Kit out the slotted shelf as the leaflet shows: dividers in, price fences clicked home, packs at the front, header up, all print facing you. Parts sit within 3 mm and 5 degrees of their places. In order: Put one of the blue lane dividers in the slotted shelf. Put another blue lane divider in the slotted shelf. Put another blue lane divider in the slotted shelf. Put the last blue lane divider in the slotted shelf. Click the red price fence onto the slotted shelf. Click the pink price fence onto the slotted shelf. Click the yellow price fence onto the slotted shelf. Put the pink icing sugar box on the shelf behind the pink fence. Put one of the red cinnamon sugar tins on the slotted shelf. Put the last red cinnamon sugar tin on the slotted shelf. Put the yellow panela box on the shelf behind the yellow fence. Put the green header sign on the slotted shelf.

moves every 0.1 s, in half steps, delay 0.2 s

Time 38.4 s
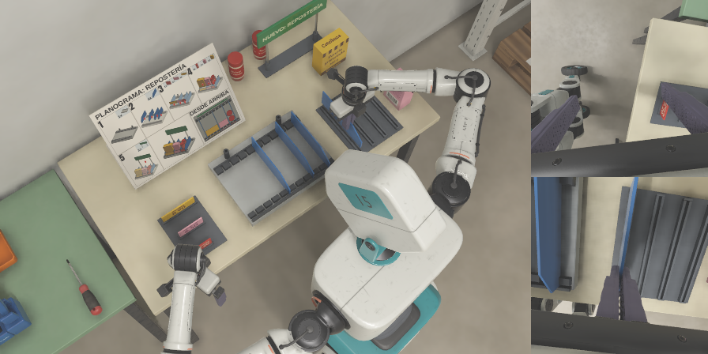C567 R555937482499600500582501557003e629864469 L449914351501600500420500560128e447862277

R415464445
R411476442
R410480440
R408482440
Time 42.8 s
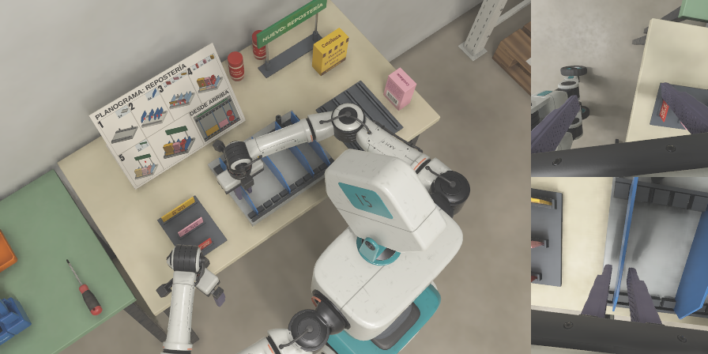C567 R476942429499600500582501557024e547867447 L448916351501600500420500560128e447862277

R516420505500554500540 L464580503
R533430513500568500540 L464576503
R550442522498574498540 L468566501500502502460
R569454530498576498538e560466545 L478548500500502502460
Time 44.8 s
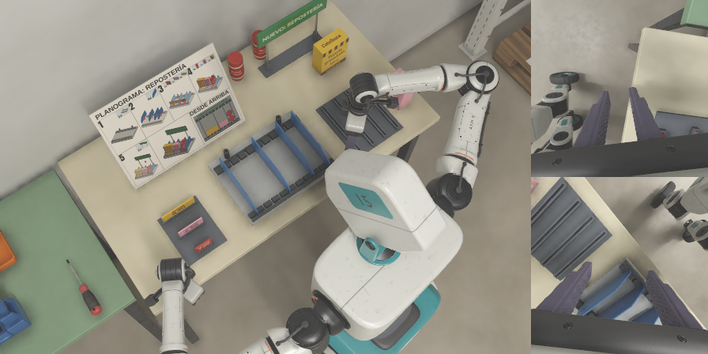C567 R556911459499600501470501405085e632854467 L436943351501600501420500561030e447868278

R531512511500522498500
R514506505500510498500
hold
hold
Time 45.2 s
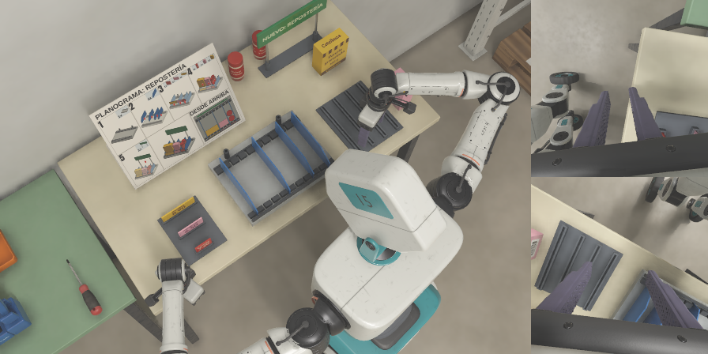C567 R568915464500600501443501418085e644858462 L436943351501600501420500561030e447868278

B500500499
B500500490
B500500474
R502502502 B499500457
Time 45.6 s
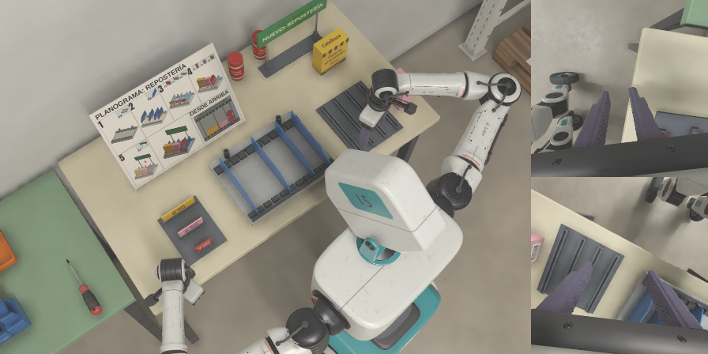C567 R568915464501600501442501419085e644858461 L436943351500600501421500561030e447868278

L502498504 B499500444
R502500500 B500500437
B500500437
R500500500 B500500444
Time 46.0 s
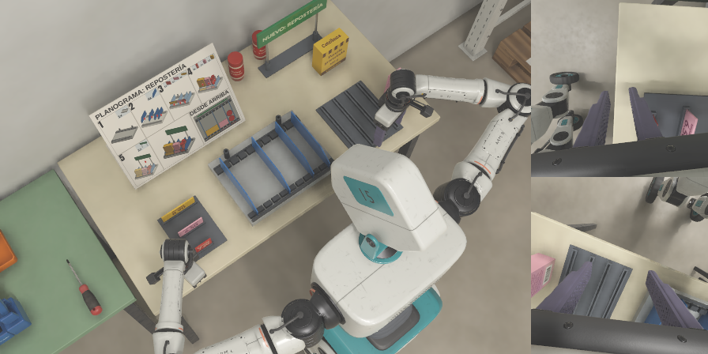C567 R583916463501600501433501426085e657858452 L438943367501600501428500570030e440868292

B500500457
B500500473
R498500500 L498502498
R496500500 L498502496500500500500
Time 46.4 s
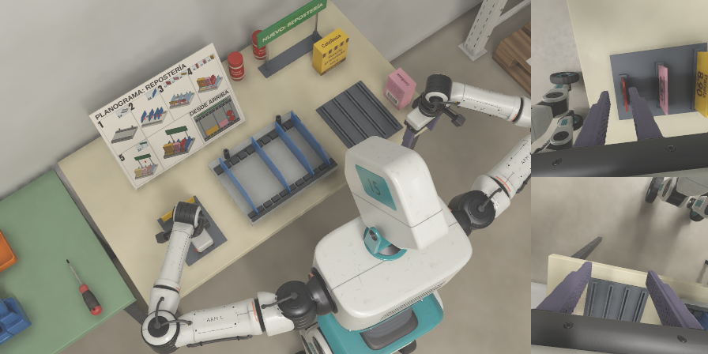C567 R603916459501600500421501439085e674858435 L444943389501600500441500581030e434868315

hold
L500500500
hold
hold
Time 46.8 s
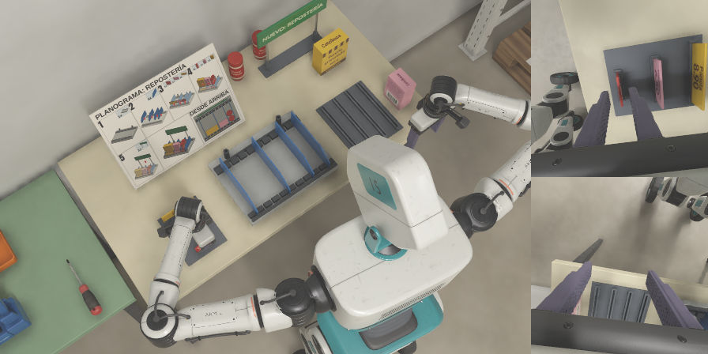C567 R604916458501600500420501440085e676858434 L444943391501600500442500582030e433868317

hold
L500512500
L500526500
L500538502500498500500
L502544502
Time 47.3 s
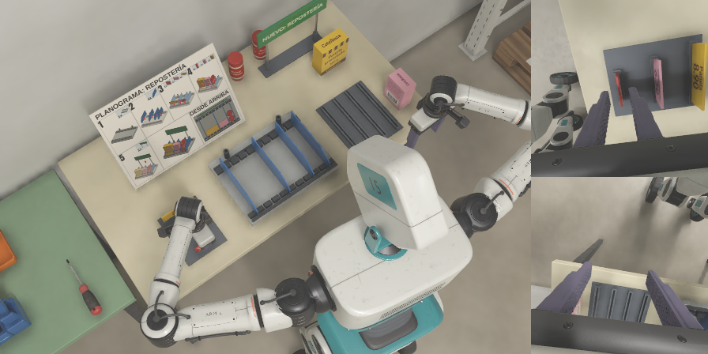C567 R604916458501600500420501440085e676858434 L444944391501600500442500582030e433868317

L500538502
L498528500
L498514498
L500504500
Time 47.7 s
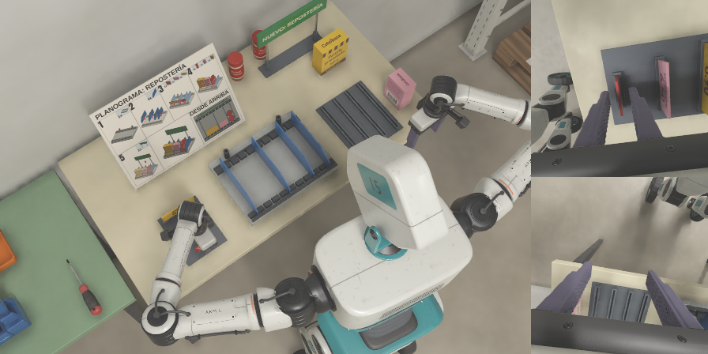C567 R604916458501600500420501440085e676858434 L444953391501600500442500581030e433870319

hold
L500500500500500500470
L500500500
hold
hold
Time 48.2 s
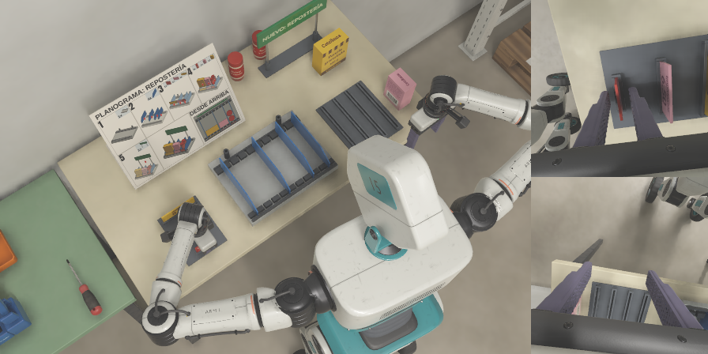C567 R604916458501600500420501440085e676858434 L444955391501600500442500581030e433871319

hold
hold
L500498500
L500486500
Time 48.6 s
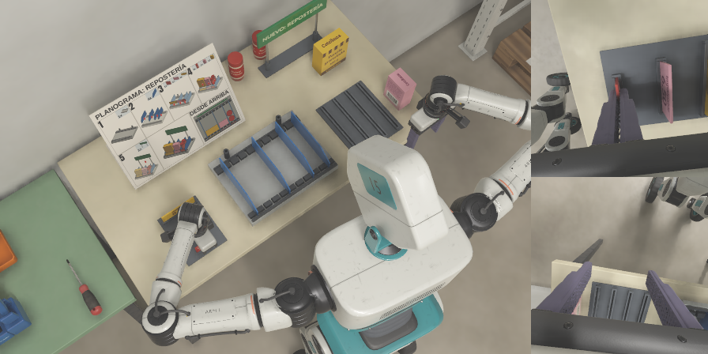C567 R604916458501600500420501440085e676858434 L444955391501600500442500581003e433871319

L504472502
L519464506502500498500
L539462511
L568468524502500496500
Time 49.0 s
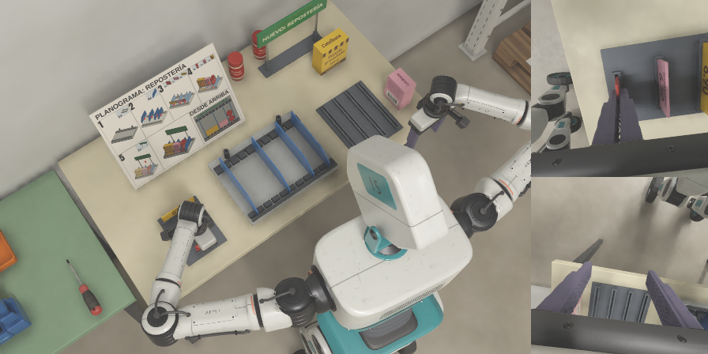C567 R604916458501600500420501440085e676858434 L445951391501600501442500581003e433870319

L593476536501500494500
L604482541503500494500
L604484541503500494500e500504568
L604484543503500494500
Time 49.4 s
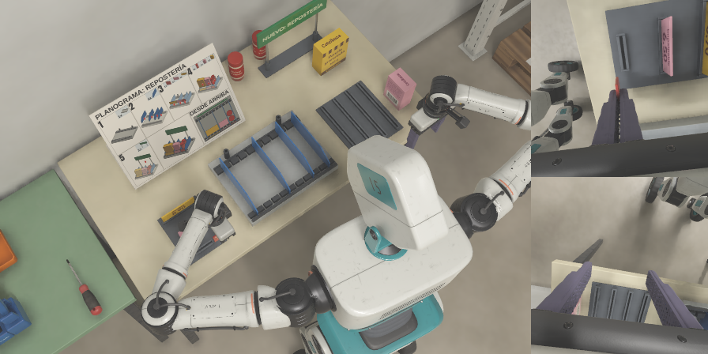C567 R604916458501600500420501440085e676858434 L461944397504600502441500581003e433870325

L603484547503500494500
L601484551505500493500
L599484554505500493500
L598482560503500494500
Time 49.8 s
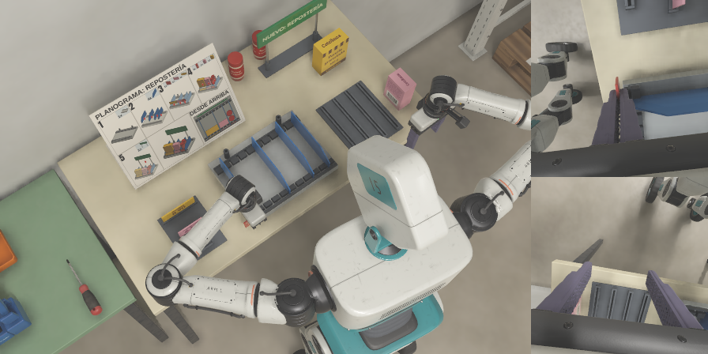C567 R604916458501600500420501440085e676858434 L484941407508600505441501581003e434872342

L594482566503500494500e541500597
L590484570505500493500e546498590
L586486571505500493500e549500582
L583484573505502493500
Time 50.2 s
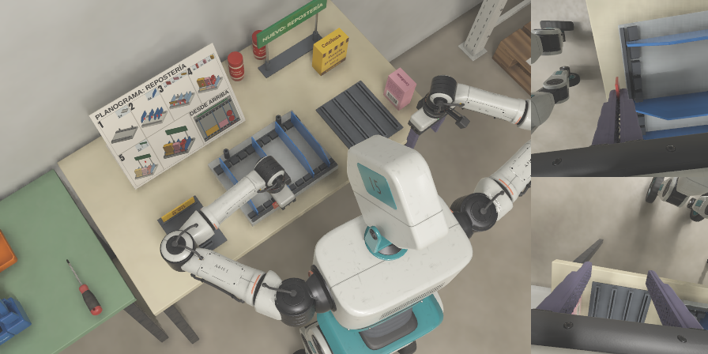C567 R604915459501600500420501440085e676858434 L505937421512599507441501581003e441874363

L583482575506502495500
L581486577506500495500
L577492576505500493500
L559504559505500493500
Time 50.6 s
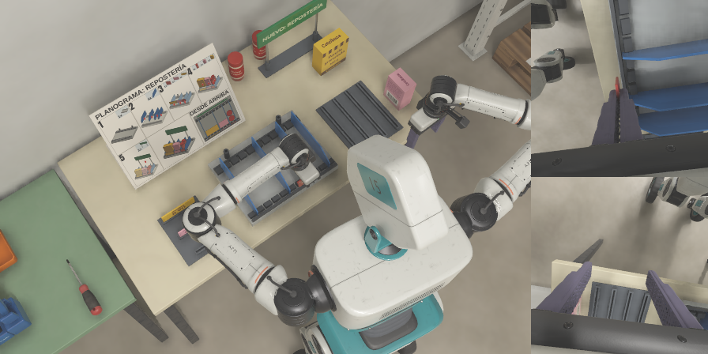C567 R604916458501600500420501440085e676858434 L523934437515598510442501582003e453873381

L540516541506500495500
L520526522
L505530508
L500520502
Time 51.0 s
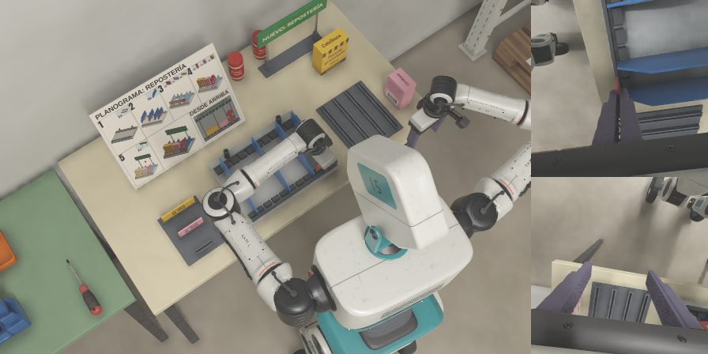C567 R604916458501600500420501440085e676858434 L535935448519597512442501582003e465874392

hold
hold
L490500495498498504500
L481502492495498508500
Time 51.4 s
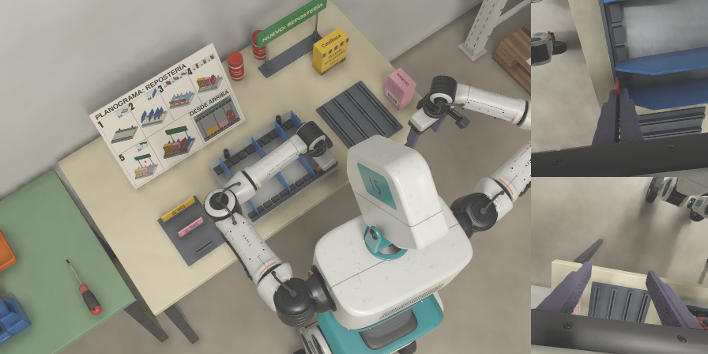C567 R604916458501600500420501440085e676858434 L535939449519597513442501581003e466877392

L488506495488498519500
L500512500480500526500
L504520504484500523500
L502526504493500513500
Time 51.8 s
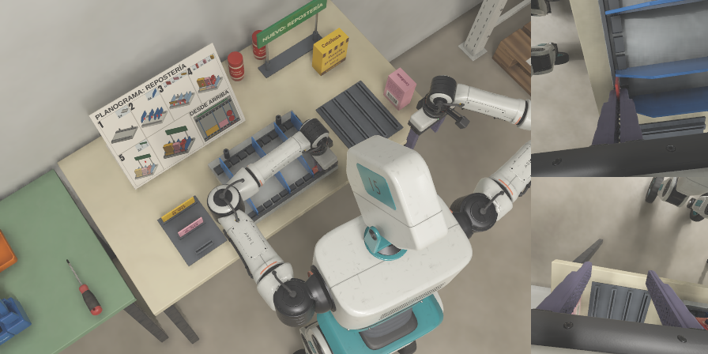C567 R604915458501600500420501440085e676858434 L533940448509599507441500581003e468875394

L500518500498500504500
L500506500
hold
hold
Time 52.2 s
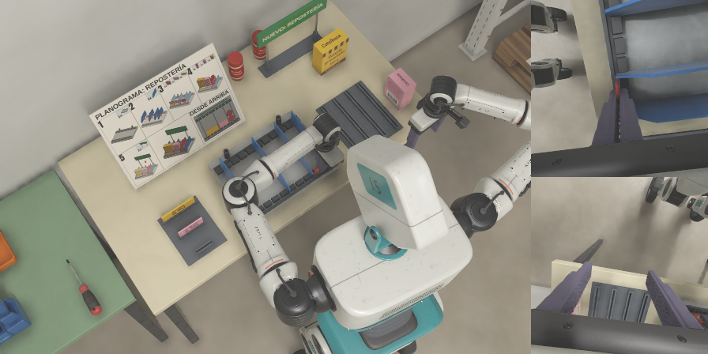C567 R604916458501600500420501440085e676858434 L533944448501600501441500581003e477874399

L500506500
L502514500
L502518502
L502518502
L500524500
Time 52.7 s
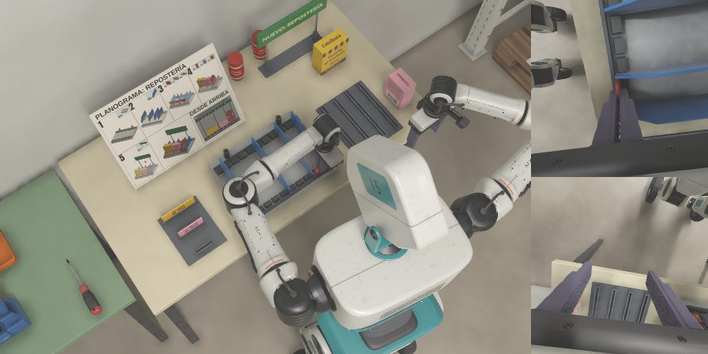C567 R604916458501600500420501440085e676858434 L533945448501600501441500581003e477875399

L500528500
L500520500
L500518500500500500500
hold
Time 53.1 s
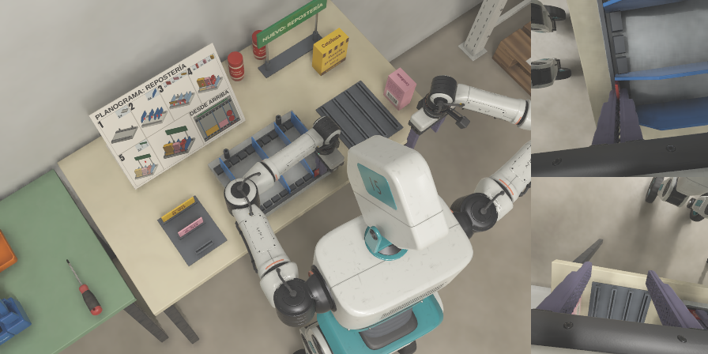C567 R604915458501600500420501440085e676858434 L534949448501600501441500581003e478877399

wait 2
L500508500
L500500500
L500498500
hold
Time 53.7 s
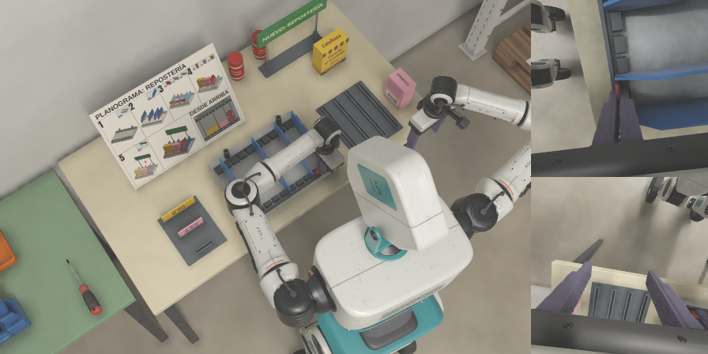C567 R604916458501600500420501440085e676858434 L534949448501600501441500581003e478877399

hold
hold
L500502500
L500506500500500500521
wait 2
